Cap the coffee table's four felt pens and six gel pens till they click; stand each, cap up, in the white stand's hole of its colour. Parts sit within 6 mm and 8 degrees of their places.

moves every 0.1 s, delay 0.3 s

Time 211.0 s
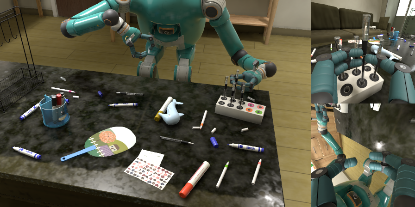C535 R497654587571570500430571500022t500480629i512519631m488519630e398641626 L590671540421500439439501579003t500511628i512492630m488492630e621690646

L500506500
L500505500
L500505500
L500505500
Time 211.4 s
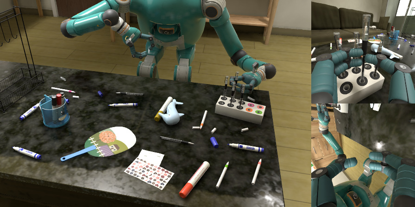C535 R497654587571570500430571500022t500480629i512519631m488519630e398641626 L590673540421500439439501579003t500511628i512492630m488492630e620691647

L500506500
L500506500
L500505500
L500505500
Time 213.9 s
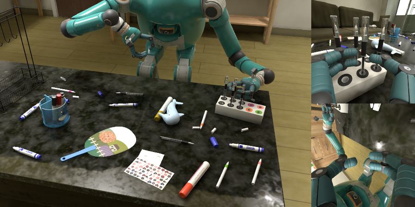C535 R497654587571570500430571500022t500480629i512519631m488519630e398641626 L590680540421500439439501579022t500520630i512481630m488481630e618692647

L514481510
L515468511
L513457509
L508451506502500499500t500497499i500501500
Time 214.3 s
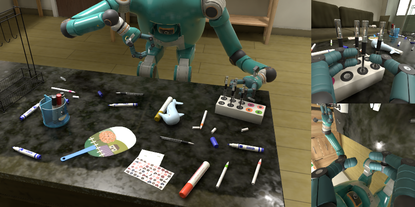C535 R497654587571570500430571500022t500480629i512519631m488519630e398641626 L594676543421500439439501579022t500520630i512481630m488481630e621690649

L501452502504500497500t500495498i500503499m500502499
L491459494508500492500t500498499i500501500m500501500e532472485
L481470483514500487500t500497499i500502499m500503499e538460473
L474480476518499484500t500495498i500504499m500504499
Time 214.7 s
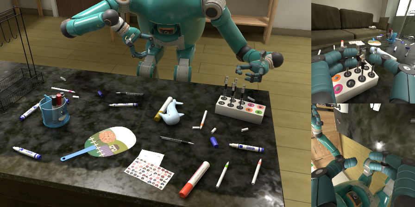C535 R497654587571570500430571500022t500480629i512519631m488519630e398641626 L597656546421504439439500579019t500518629i512482630m488481630e631683649

L470486474519499482500
L468493474521498482500t500503502i500499501m500499501
L467500475523496481500
L472508479522494483500
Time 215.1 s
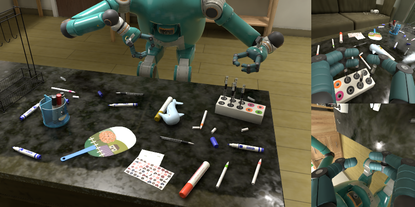C535 R497654587571570500430571500022t500480629i512519631m488519630e398641626 L587647537426536444438495578011t500513627i512486629m488485629e647661634

L478515484518493486500
L483521488516494489500e489467468
L485523490516493490500e484483468
L486525491515492490500
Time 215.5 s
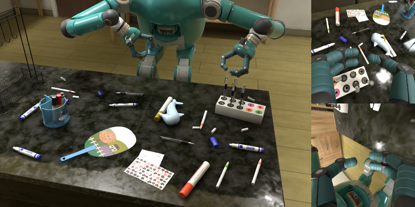C535 R497654587571570500430571500022t500480629i512519631m488519630e398641626 L575651528443569455430488571017t500518630i512483630m488483630e649632614

L486526491515492489500
L484529490516491488500
L480536488519489485500
L476542486521486482500
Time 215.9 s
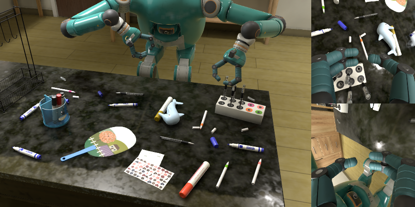C535 R497655587571571500429571500022t500480629i512519631m488519630e398641626 L570662524459585468421485559018t500518630i512483630m488483630e640629599

R500500500 L474540487519486482500
L477533490515489483500
L483524493511492487500
L488515495506494491500
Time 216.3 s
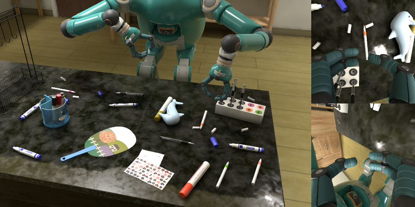C535 R497655587571571500429571500022t500480629i512519631m488519630e398641626 L561679519485598489409491539018t500518630i512483630m488483630e618637580

L494507498503497496500
L499502499
hold
hold
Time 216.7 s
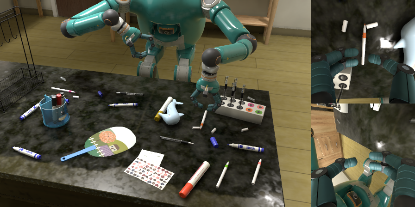C535 R497654587571570500430571500022t500480629i512519631m488519630e398641626 L556686518500600500405500531018t500518630i512483630m488483630e603639574

L500505500
L500510500
L500518500
L499524500499500500500
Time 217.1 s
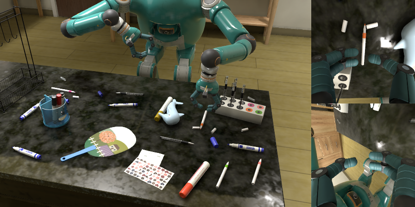C535 R497654587571570500430571500022t500480629i512519631m488519630e398641626 L556687517500600500405500531018t500518630i512483630m488483630e603639574

L498527500
L498526500
L499521500
L500516500
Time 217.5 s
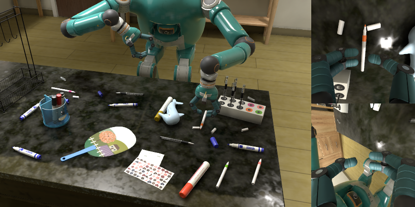C535 R497654587571570500430571500022t500480629i512519631m488519630e398641626 L555696517500600500405500531018t500518630i512483630m488483630e603644575

L500510500
L500507499t500495500i500504500m500504500
Lt500494500i500505500
L501504500m500505500
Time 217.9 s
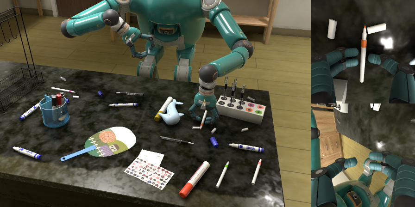C535 R497654587571570500430571500022t500480629i512519631m488519630e398641626 L555703517500600499405500531018t500518630i512483630m488483630e602647576

Lt500497500i500505500m500504500
Lt500498501i500505501m500504501
Lt500503500i500502500m500501500
Lt500496497i500503498m500503498
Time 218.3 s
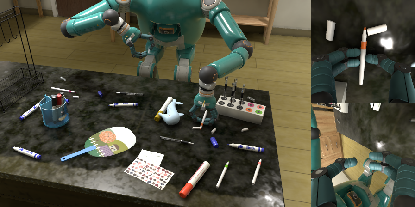C535 R497654587571570500430571500022t500480629i512519631m488519630e398641626 L555704517500600499405500531008t500513629i512488630m488487630e602647576

Lt500490493i500508495m500508495
Lt500485490i500511493m500511494
R499500500499499501500t500501500 L500502501
R496501500496496501500t500503499i500498499m500498499 L500500500t500487492i500512494m500512494
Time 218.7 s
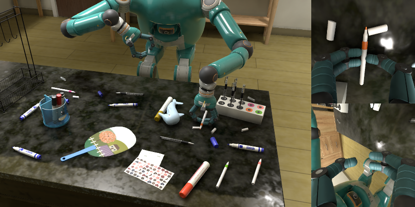C535 R497654587571570500430571500022t500480629i512519631m488519630e398641626 L555704517500600499405500531005t500512628i512490629m488489629e602647576

R490503500491490502500t500502500i500498500m500498500 L500496500
R481505501483481504500t500503499i500498499m500498499 L500489500t500487492
R474507502476473506500t500505498i500496499m500496499 L500480500500501501500t500486492e504489497
R469509502471467507500t500507497i500495498m500495498 L495473504500507502500e507487498
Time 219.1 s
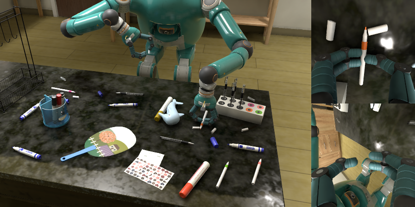C535 R495655587570572500429569490019t500482629i512518630m488518630e397641627 L555704517500600499405500531003t500511628i512491629m488490629e602647576

R466510502470464508500t500498501i500501501m500501501 L491471509499515504500e509489499
R464510502470460509500 L484474515498525506500e510493502
R463509502469458509500 L478477519497533509500e510495503
R463509502471457508500m500501501 L473480522496541511500
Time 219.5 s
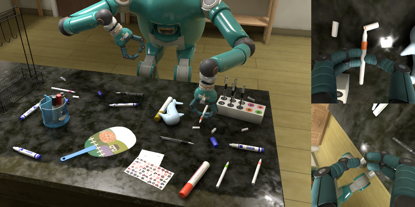C535 R482659588562579500440547435010t500487627i512514629m488514629e393640633 L553693519497600499409497541003t500510628i512490630m488490629e605642575

R465509502474457508500 L471481522494544512500
R466508501475457509500 L470482523492544512500
R466509501476457509500 L470483523490543511500
R465509502478456508500 L470483525487543511500
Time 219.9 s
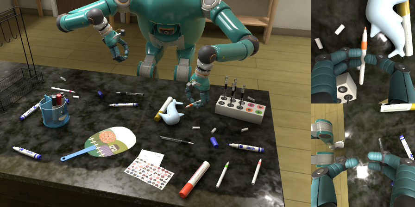C535 R466663589551586500491506401018t500482629i512517631m488517631e389638640 L542684528481598498447491584003t500510628i512490630m488490629e609641577

R465510503480455508500 L470483525485544512500
R465510503481454509500 L471483524484542512500e505502503
R464510502482454509500 L471482523482540512500
R465510502484454508500 L471482523479540512500
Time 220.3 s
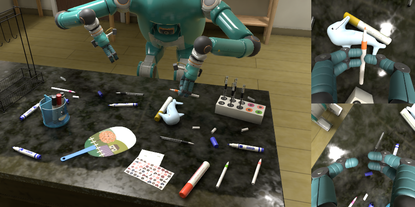C535 R451667590540592500553477418018t500482629i512517631m488517631e386637647 L529676538464593498509505599003t500510628i512490630m488490629e611643578

R466510502485453508500 L470482524477540512500
R467510503487453509500 L471482523476538512500
R466511503488452509500 L472482523475536511500
R464511503489450509500 L473483523475534511500
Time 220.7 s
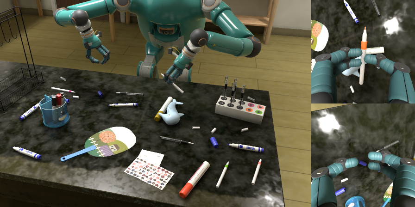C535 R435671591528596500594473477018t500482629i512517631m488517631e383635654 L516668549447585498558539571003t500510628i512490630m488490629e611644579

R463511503491448509500 L475485523476530510500
R464510503493448509500 L481489522481522508500
R466510502494451509500 L488493518488514505500
R468509501496454508500 L494497514494507503500
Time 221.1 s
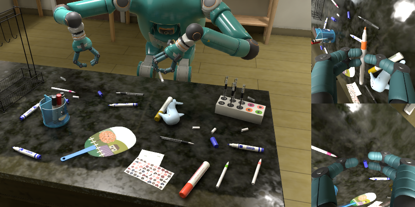C535 R420676592515599500585487550018t500482629i512517631m488517631e381632660 L504661559433574499573566517003t500510628i512490630m488490629e609648579

R472507501497459507500 L498499510
R479505501499469506500
R487504501499480504500
R494502500500490502500
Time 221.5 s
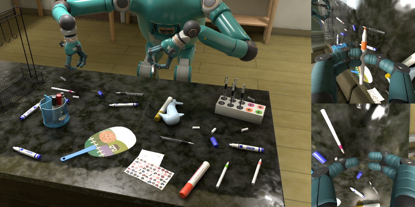C535 R406680593503600500536499593018t500482629i512517631m488517631e380628664 L501659565429570499570571500003t500510628i512490630m488490629e608649579

hold
hold
hold
B504502500
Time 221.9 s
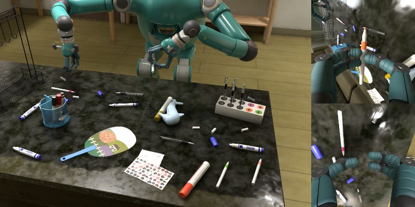C535 R402681593499600500517500598018t500482629i512517631m488517631e380627665 L501659565429570500570571500003t500510628i512490630m488490629e609649579

B514508500
B528515499
R500501498500500500500 L501502499 B540521499
R500501499 B546525499
B546525499
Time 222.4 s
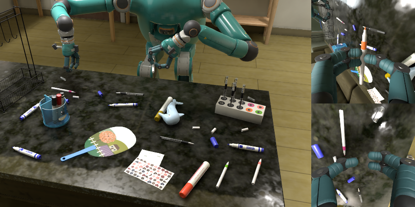C535 R403681590499600500518500598018t500482629i512517631m488517631e382627659 L502659562429571499571571500003t500510628i512490630m488490629e610649573

B539521499
B527515499
B513507500
hold
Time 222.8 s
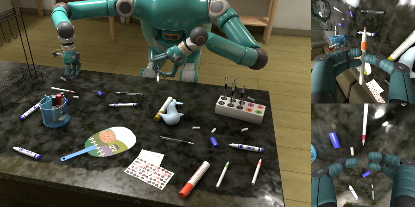C535 R409681569499600500518500598018t500482629i512517631m488517631e388627639 L508659541429570500570571500003t500510628i512490630m488490629e616649552

hold
hold
hold
hold
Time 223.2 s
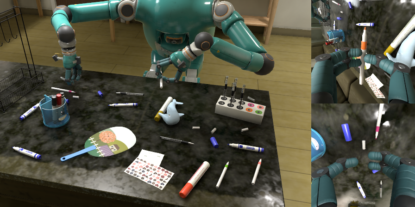C535 R410681563499600500518500598018t500482629i512517631m488517631e389627635 L509659535429570500570571500003t500510628i512490630m488490629e617649549

hold
R500506500
R500514500
R500525500
R499532499
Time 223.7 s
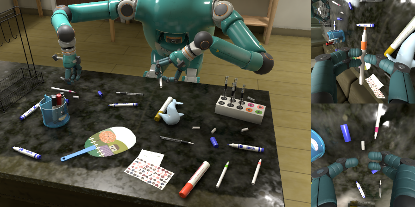C535 R410681564499600500518500598018t500482629i512517631m488517631e389627635 L509659535429570500570571500003t500510628i512490630m488490629e617649549

R499535499
R500533500
R500527501500501500500
R499519501
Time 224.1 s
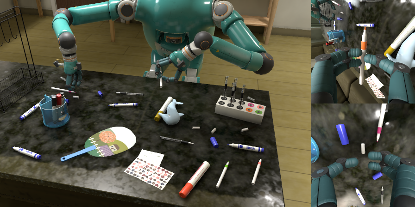C535 R410692563500600500518500598018t500482629i512517631m488517631e390634635 L509659535429571500571571500003t500510628i512490630m488490629e617649549

R500512500
R500508500t500505500i500496500m500496500
R500504500i500495500m500495500
R500504500t500505500
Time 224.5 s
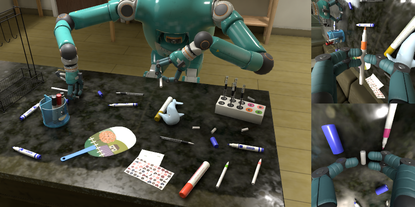C535 R410703564500600500519500598018t500482629i512517631m488517631e390638635 L509659535429571500571571500003t500510628i512490630m488490629e617649549

Rt500503500i500495500m500495500
Rt500503501i500496501m500496501
Rt500498501i500501501m500501501
Rt500504497i500497498m500497498
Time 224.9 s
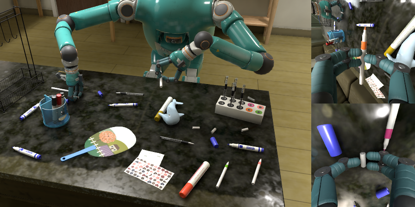C535 R410704564500600500519500598009t500487629i512513630m488513630e391639635 L509659535429570500570571500003t500510628i512490630m488490629e617649549

Rt500510493i500492495m500492495
Rt500514490i500488493m500488493
Rt500512492
R500500500t500513493i500488495m500488495
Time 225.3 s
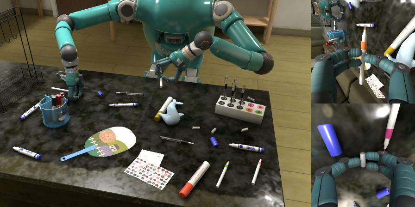C535 R410704564499600500519500598007t500488628i512512629m488511629e391639635 L509659535429570500570571500003t500510628i512490630m488490629e617649549

R500496500
R500487500
R501478500500502499500t500513491i500489494
R507473500500509498500
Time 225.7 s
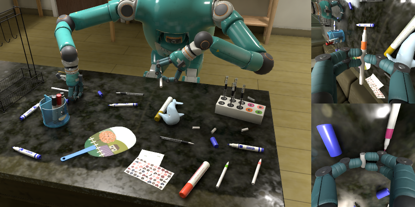C535 R410704564500600500519500598004t500489628i512510629m488510629e390639635 L509659535429570500570571500003t500510628i512490630m488490629e617649549

R514473499501517497500 Lt500487492i500513493m500512493
R522477498501529495500
R529483499502540493500
R533487499504545492500
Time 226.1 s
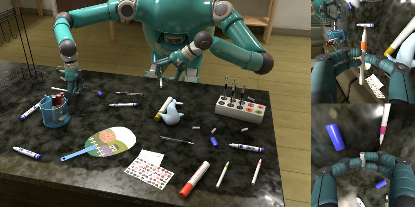C535 R412695564501600500528500596004t500489628i512510630m488510630e390634635 L509659535429570500570571500003t500510628i512490630m488490629e617649549

R535488499506547492500
R536488499507549492500
R537488500508549491500
R537489500510548491500
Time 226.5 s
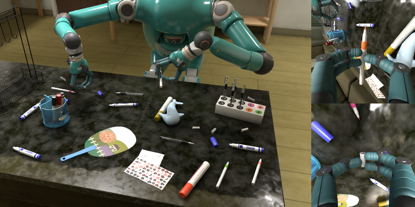C535 R425687563511599500576491565004t500489628i512510630m488510630e391638631 L509659535429571500571571500003t500510629i512491630m488490630e617649549

R537490499512548491500
R537489499513548491500
R537489499514547492500
R535489499515544492500
